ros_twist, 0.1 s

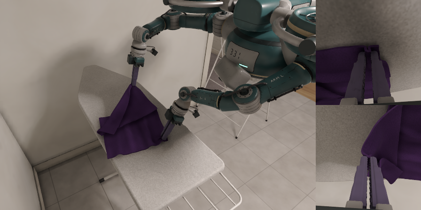R 384 -359 1044, 21 -3 -98, 17 99 0, 4. L 376 -109 897, 39 -13 -91, 33 95 1, 9. Camera 756 437 1585, -43 -67 -61, -84 54 0

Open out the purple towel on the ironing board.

right_twist: {linear: {x: 0.000, y: 0.000, z: 0.000}, angular: {x: 0.00, y: 0.00, z: 0.00}}
right_gripper: {position: 0.000}
left_twist: {linear: {x: 0.000, y: 0.000, z: 0.000}, angular: {x: 0.00, y: 0.00, z: 0.00}}
left_gripper: {position: 0.008}
